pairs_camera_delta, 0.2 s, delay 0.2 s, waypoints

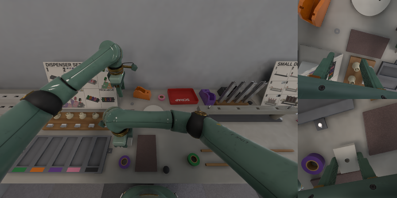R -116 210 500, 0 68 73, 2 -73 68, 41. L -151 -46 554, 0 68 73, 0 73 -68, 57. Base. Head 0 47. Camera 548, 0 -68 -73

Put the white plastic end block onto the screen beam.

R: position x=+95 y=-34 z=-14 rotation rx=-0.2 ry=+0.5 rz=-0.3 grip=-10 | L: position x=+1 y=+0 z=-1 | base forward=+0 left=+0 turn_left=+0.0
